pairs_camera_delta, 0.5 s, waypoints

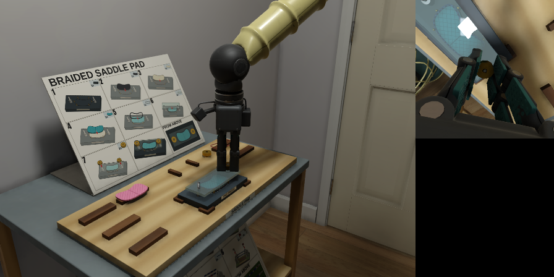R 48 54 895, 0 92 38, 6 -38 92, 21. Camera 460, 0 -93 -37

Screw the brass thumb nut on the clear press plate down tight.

position x=+0 y=+0 z=+1 rotation rx=+0.2 ry=+53.4 rz=+22.0 grip=-21
